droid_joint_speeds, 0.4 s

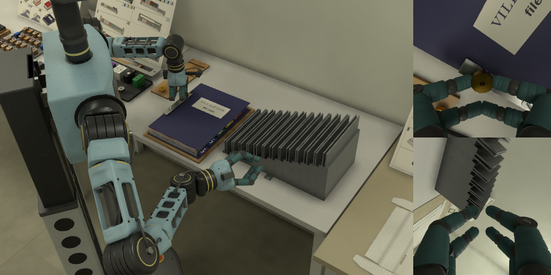R joints -9 64 -44 133 -60 -45 62, 442 -181 170, 96 23 -14, -5 65 76, 9, tips 19 -13 131, 19 13 131, -19 13 131, -19 -13 131. L joints -14 53 -3 120 49 -93 94, 345 345 44, 0 0 -100, -36 -93 -1, 17, tips 19 17 107, 19 -17 109, -19 -5 104, -19 5 104. Torso joints 750. Base. Camera 105 -1153 1211, 16 72 -67, 96 -27 -7

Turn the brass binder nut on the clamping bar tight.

[0.00, 0.00, 0.00, 0.00, 0.00, 0.00, 0.00, 0.92, 0.000, 0.000, 0.000, 0.000, 0.000, 0.000, 0.000, 0.000, 0.000, 0.000, 0.000, 0.000, 0.27, 0.33, -0.35, -0.15, 0.27, 0.24, -1.95, 0.98, 0.000, 0.000, 0.000, 0.000, 0.000, 0.000, 0.000, 0.000, 0.000, 0.000, 0.000, 0.000, 0.000, 0.000, 0.000, 0.000]
